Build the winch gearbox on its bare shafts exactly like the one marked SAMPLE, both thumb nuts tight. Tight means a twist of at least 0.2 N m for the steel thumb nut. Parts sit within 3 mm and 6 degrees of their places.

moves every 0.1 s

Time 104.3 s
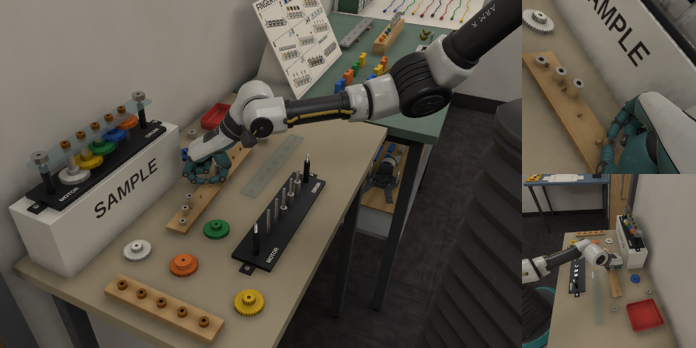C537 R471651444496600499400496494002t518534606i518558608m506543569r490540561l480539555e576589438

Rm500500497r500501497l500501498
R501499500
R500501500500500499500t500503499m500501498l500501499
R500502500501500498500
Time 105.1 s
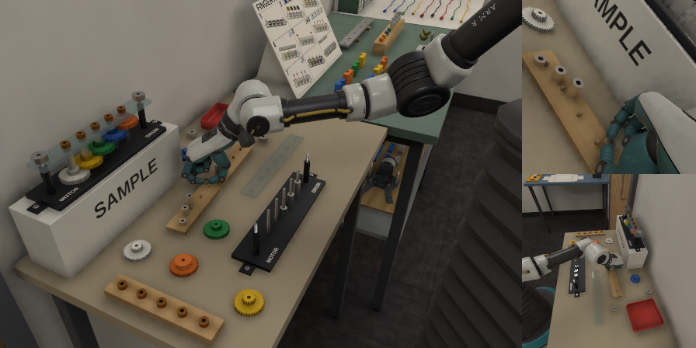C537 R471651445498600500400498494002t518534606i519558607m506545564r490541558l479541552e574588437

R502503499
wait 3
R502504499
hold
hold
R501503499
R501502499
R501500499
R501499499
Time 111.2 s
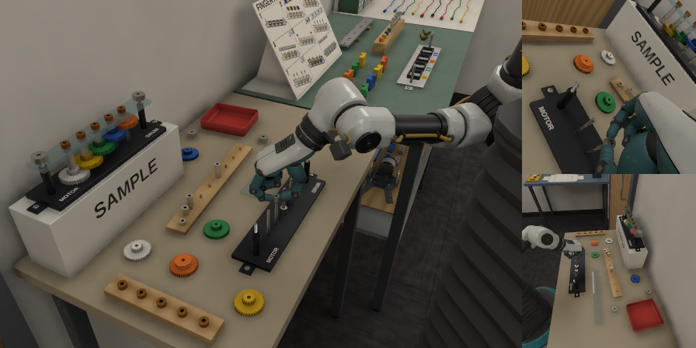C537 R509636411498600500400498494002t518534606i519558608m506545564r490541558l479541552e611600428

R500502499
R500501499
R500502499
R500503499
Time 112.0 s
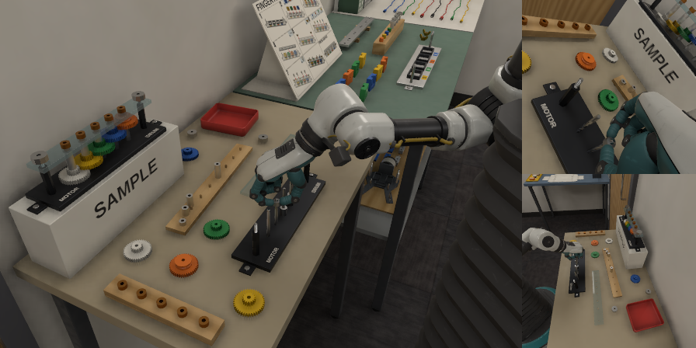C537 R509639411498600500400498494002t518534606i519558608m506545564r490541558l479541552e612600428

R499502500
R500499499
R500498499
hold
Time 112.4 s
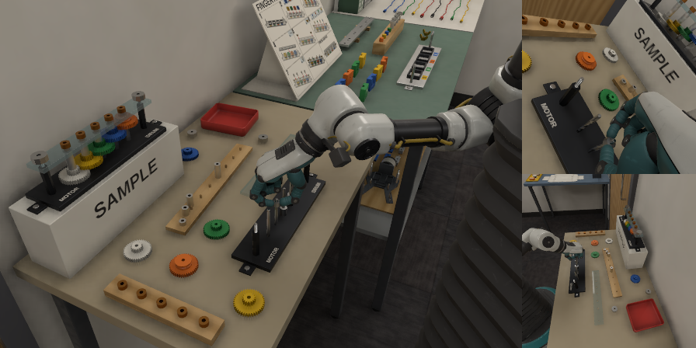C537 R509639411498600500400498494002t518534606i519558608m506545564r490541558l479541552e612600428

hold
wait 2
Rr499501499
Rt500501499i500499499r500501500
Rt500499500i500501500r500499500
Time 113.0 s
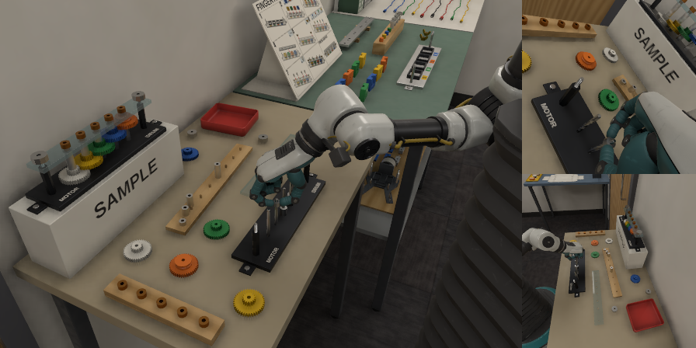C537 R509639411498600500400498494003t518534606i519558608m506545564r490542558l479541552e612600428

Rt500497500i500503500r500499500
Rt500495501i500505500
Rt499492500i499509500m500499503r500500502l500499502
Rt499495501m500500506r500499504
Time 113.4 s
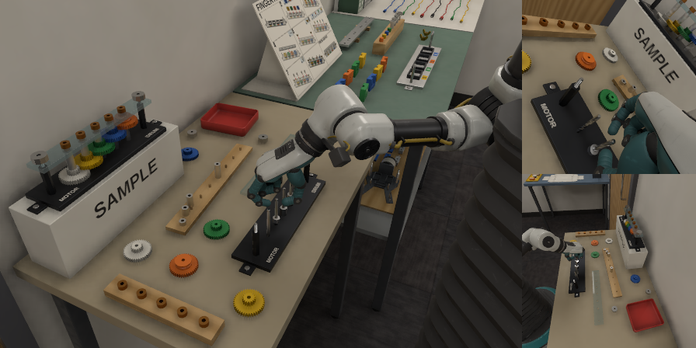C537 R508639411498600500400498494013t518527607i518565608m506544565r490541559l478541553e612600428

Rt500498500i499504500m500500506l500498505
Rm500500506
Rt500500499m500499505r500500502l500500503
Rr500500502l500500502
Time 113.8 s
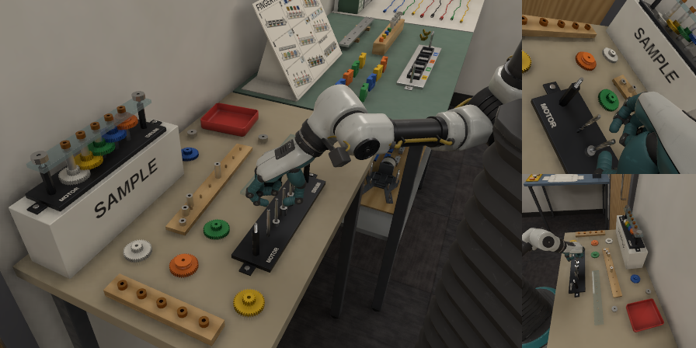C537 R509639411498600500400498494014t518526606i518568608m506544573r490540562l478539557e612600428

Rr500500502
Rr500500502l501500502
Rr500500502
R500498499r500500502
R500494499
R500490499500501500500
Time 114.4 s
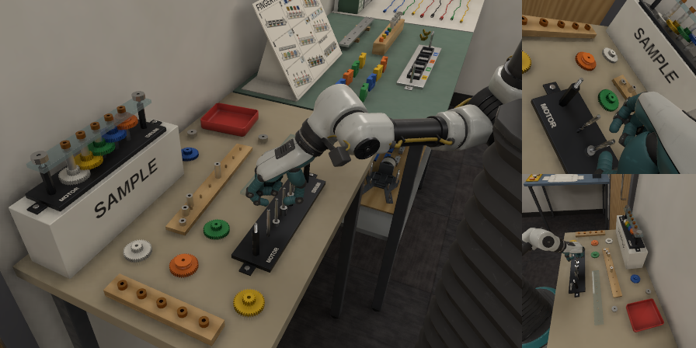C537 R509638411498600500400498494014t517526606i518568608m506543574r490540566l479539559e612600428

R499484499500503500500
R498479499501505500500
R495474496501505499500
R491474493500505499500
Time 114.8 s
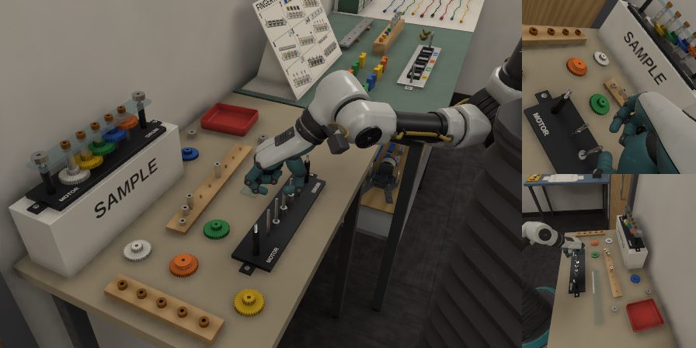C537 R508631411498600500400498500014t517526606i518567608m506543574r490540566l479539559e609600426

R484478490500506499500
R480484488500506499500
R479487488500505499500
R482490490500504500500
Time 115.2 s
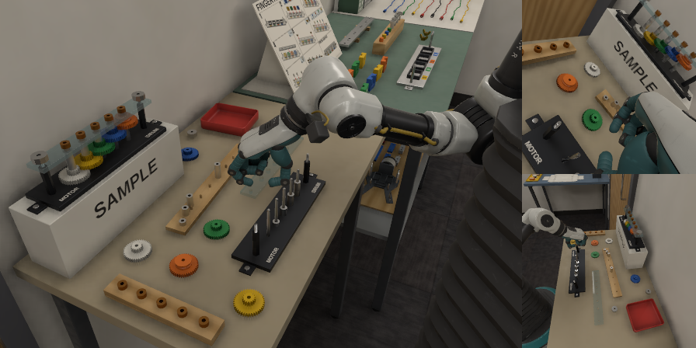C537 R500623407500600500400500508014t517526606i518567608m506543574r490540566l479539559e599601417

R488492493500503500500
R493495495500502500500
hold
hold
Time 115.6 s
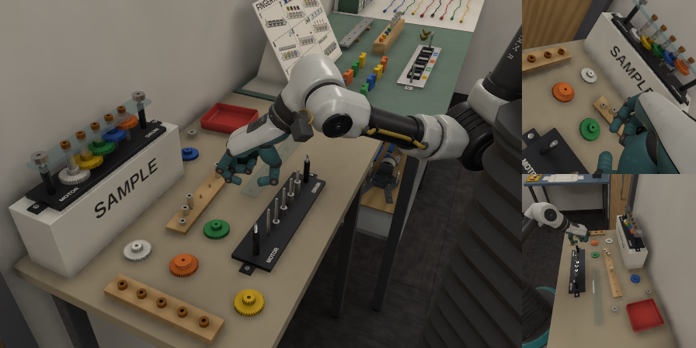C537 R496622405500600500401500511014t517526606i518567608m506543574r490540566l479539559e595601413

hold
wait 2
R500497499
Re497505501
Re494511501
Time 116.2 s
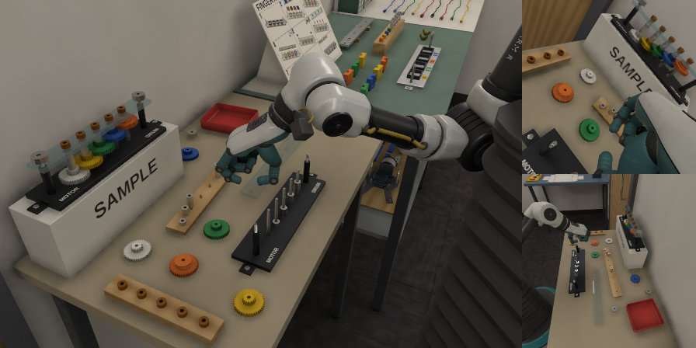C537 R496621405500600500401500511014t517526606i518567608m506543574r490540566l479539559e594601413

Re493516501
Re492516502
R500498499e492514501
Re494510501
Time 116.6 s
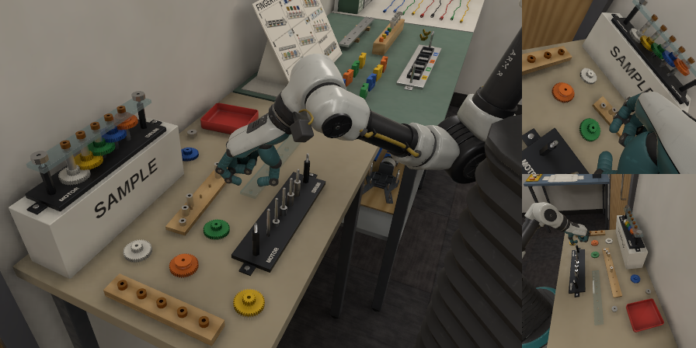C537 R496622405500600500401500511014t517526606i518567608m506543574r490540566l479539559e592608413

hold
hold
hold
hold
hold
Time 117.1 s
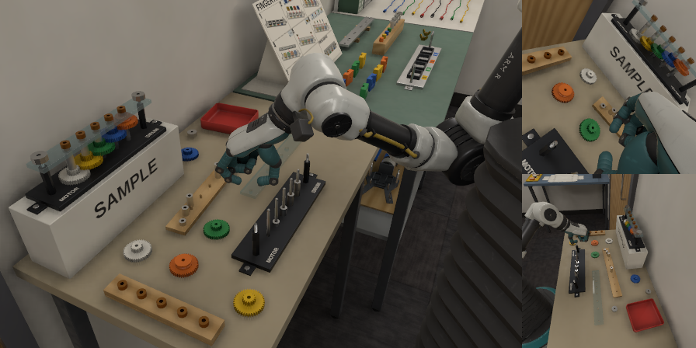C537 R496622405500600500401500511014t517526606i518567608m506543574r490540566l479539559e591609413

hold
Rt500500501
Rt500497507i499506508m499500507
Rt501485515i500519516m499505525
Rt501473517i503531516m499530545
Rt501469511i504528509m499552543
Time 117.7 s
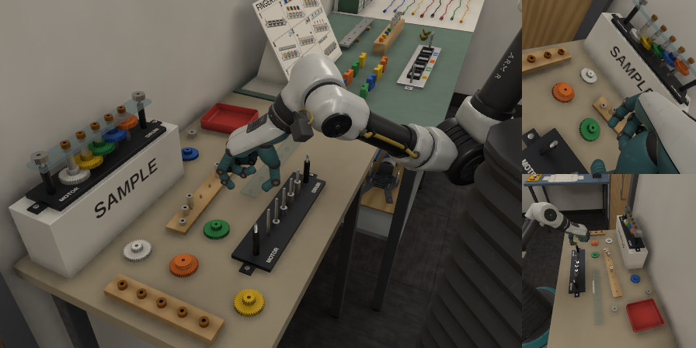C537 R496622405500600500401500511040t518513620i517587624m505548600r490540566l479539559e591609413

Rt498477503i506518501m500556526
Rt497488499i504508499m503534507
Rt497494498m502518500
hold
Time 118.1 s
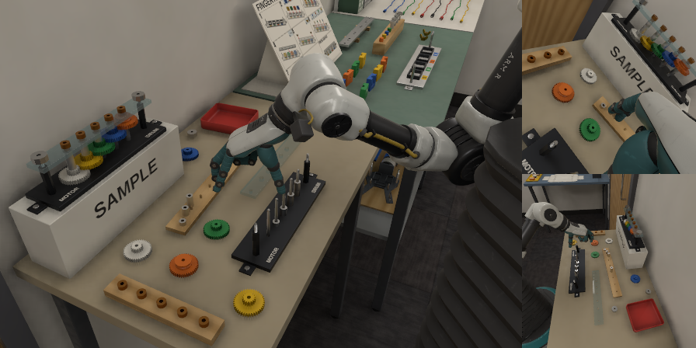C537 R496622405500600500401500511096t516490624i523605625m506601626r490540566l479539559e591609413

hold
R498499499t500510502i501494501m500494500
R495500498500501500500t500518502i501488501m500488500
R489501497
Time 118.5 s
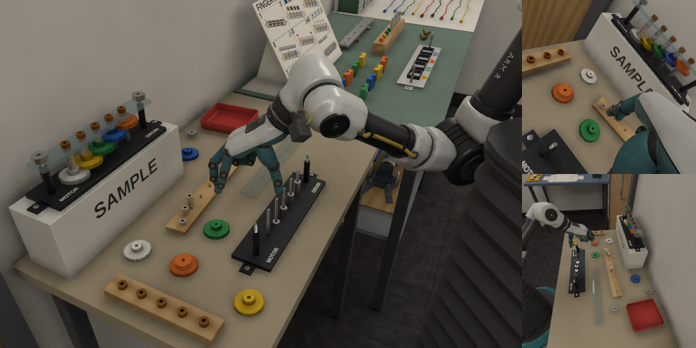C537 R495622405500600500401500511088t515496625i524597627m506600626r490540566l479539559e590609413

R484502495500501500500t500511500m500489500
R479502494500502501500t500509500i500494499m500489500
R475503493500503501500t500512499i500491499m500488499
R471504491500503501500t500512500i500491500m500488500
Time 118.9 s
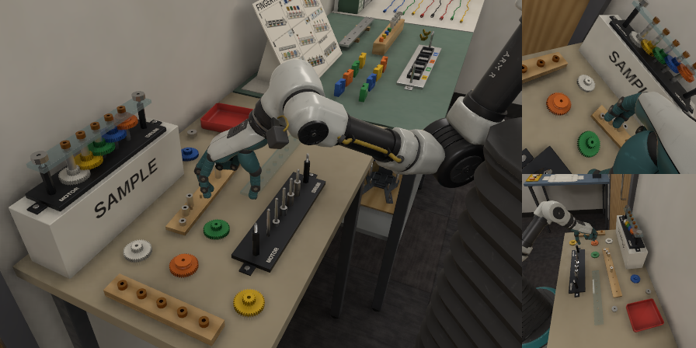C537 R487623403499600500401499514060t515511625i524587626m506586625r490540566l479539559e584607409

R468505491500503501500t500510500i500490500m500488500
R465505491500503501500t500502500i500488500m500489500
R464506491500503501500t500502500m500495500
R463505491500503502500t500502500m500496500
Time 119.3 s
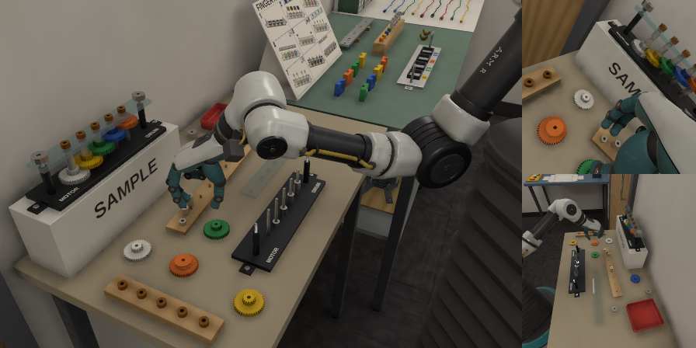C537 R472626400499600500402499518039t515519625i524574626m506573625r490540566l479539560e572603403

R463504491500503502500
R463503492500504502500i500498500
R464504492500504501500t500506499i499496499m500496499r500500498l500500498
R467508493500503501500t500501500i500499500m500501500r500500501l500499500
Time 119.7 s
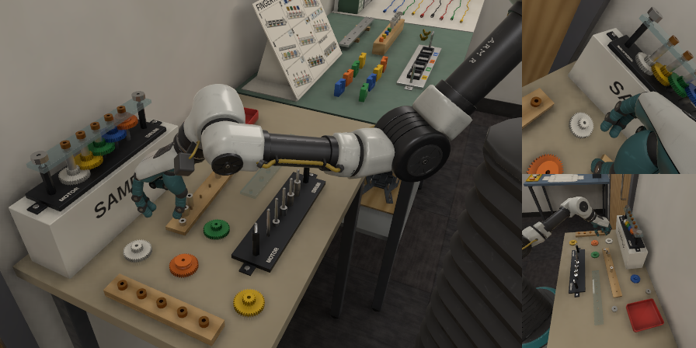C537 R456629396498600500403498523034t515522625i524570625m506571625r490540565l479539559e560595398

R470511493500503502500i500501500m500501500r500500501
R476515495500503502500l500500501
R482517497
R489518499500502501500
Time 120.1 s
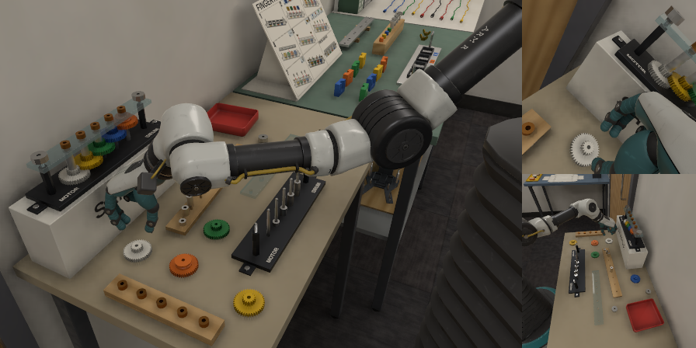C537 R445636395497600500404497526034t515522625i524571625m506572625r490540566l479539559e551586395

R494516500
R498512500500502501500
R500507500
R501502500
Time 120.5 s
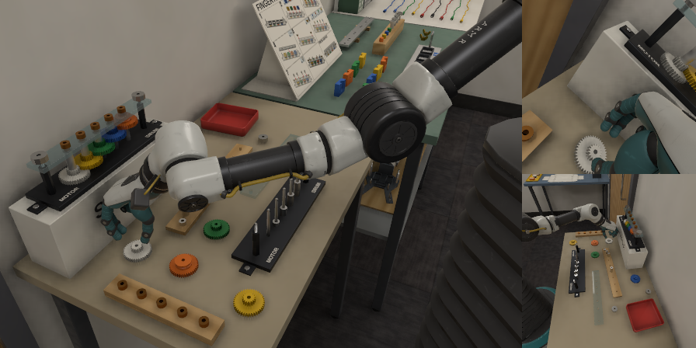C537 R443641395496600499404497529034t515522625i524571625m506572625r490540566l479539560e548583394

hold
R501498500
hold
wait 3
R503497500
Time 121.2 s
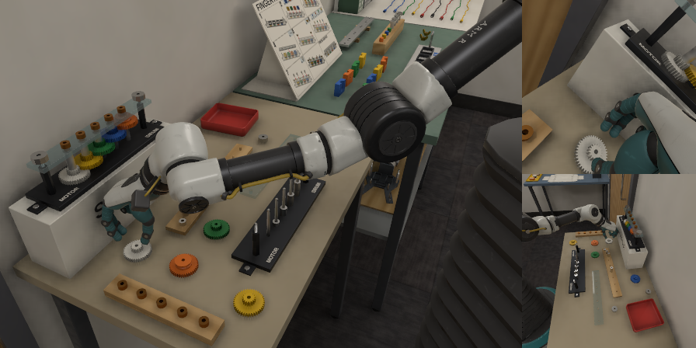C537 R443642395496600499404496529034t515522625i524571625m506572625r490540566l479539560e548583394

hold
R502498500
hold
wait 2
R502499499
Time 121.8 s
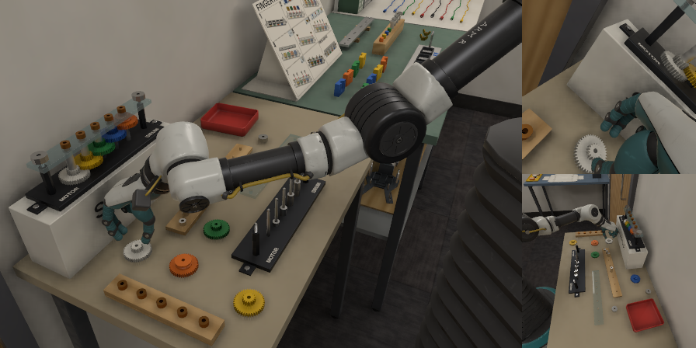C537 R443642395496600499404496529034t515522625i524571625m506572625r490540566l479539560e548584394

R503501499
R503503498
R503504499
R502504499
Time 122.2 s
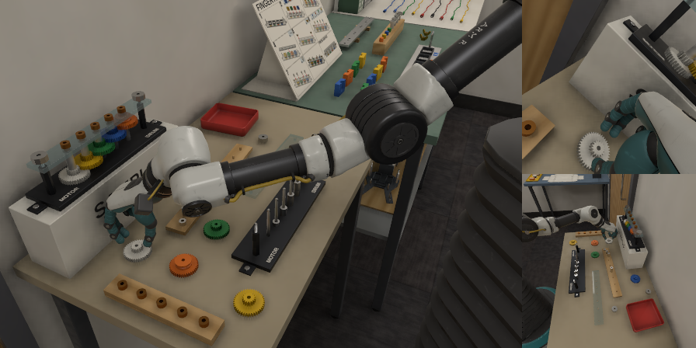C537 R444644395496600500404496529034t515522625i524571625m506572625r490540566l479539560e549584394

R502504499
R501504499
R502504499
R502503500
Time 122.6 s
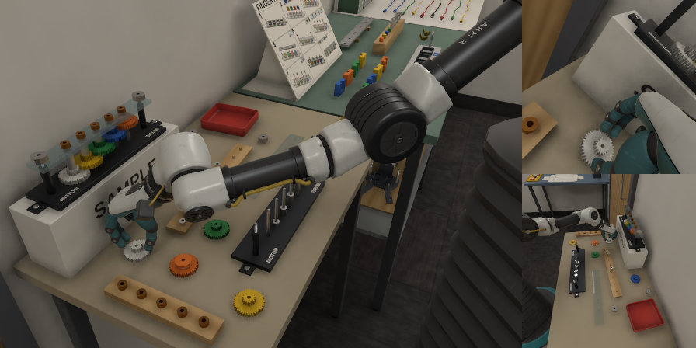C537 R444646395496600499404496529034t515522625i524571625m506572625r490540566l479539560e548584394

R501502500
R501502500
R501501500
hold
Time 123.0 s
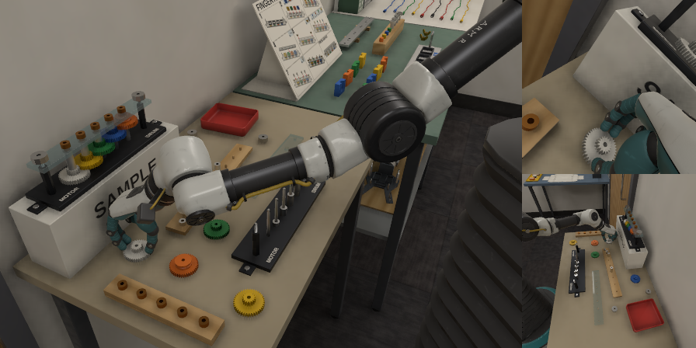C537 R444648395496600500404496529034t515522625i524571625m506571625r490540566l479539560e548583394

R501500500
R501500499
R501498500
hold
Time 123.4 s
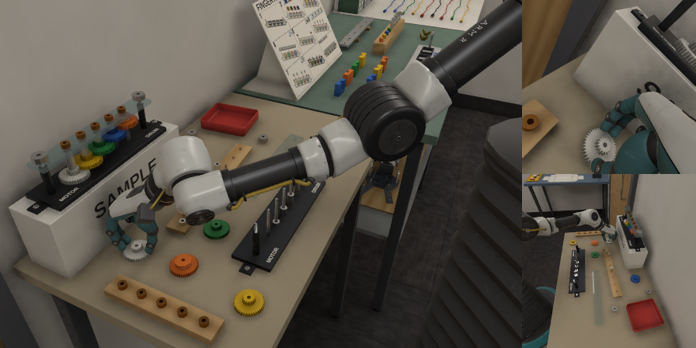C537 R444648395496600499404496529034t515522625i524571625m506571625r490540566l479539560e547583394

hold
R502498499t499501499
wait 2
Ri500499500m500499500
R501499499t500504500i500495500m500495500
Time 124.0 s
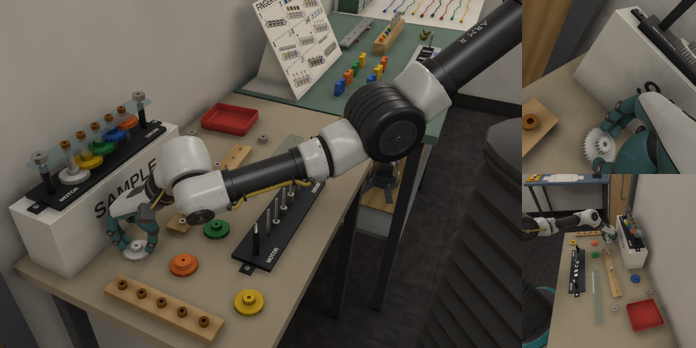C537 R444648395496600500404496529034t515523624i524571625m506572625r490540566l479539560e548583394

R501500499
R502501499i500495500m500495500
Rt501498500i500495500m500495500
R502502500i500495500
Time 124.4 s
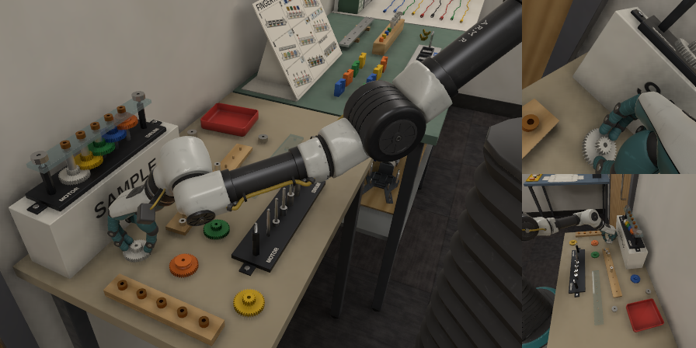C537 R444648395495600500404496529026t514525624i524566625m506566625r490540566l479539560e548583394

Ri500495500m500496500
Ri500495500m500496501
Ri500494500m500496501
Ri500494500m500495500
